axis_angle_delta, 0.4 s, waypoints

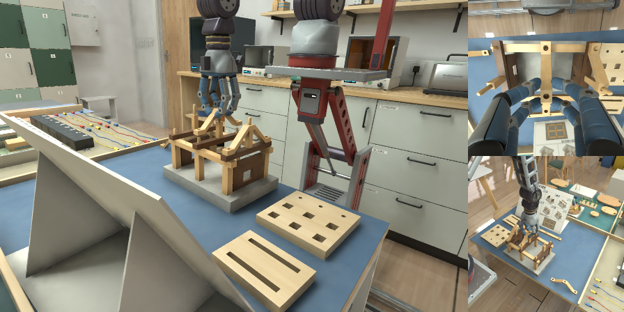R 594 -30 208, -1 2 -100, 0 100 2, 11, tips 18 -13 146, 18 14 146, -18 14 146, -18 -14 145. Base. Camera 1093 470 356, -70 -62 -36, -67 74 3

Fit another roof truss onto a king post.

position: 0.0 0.0 -0.4; gripper: 0.0; thumb: 0.0 2.5 -1.4; index: 0.0 -3.6 -2.2; middle: 0.0 -3.7 -2.3; ring: 0.0 3.3 -2.1
base: 0.0 0.0 0.0
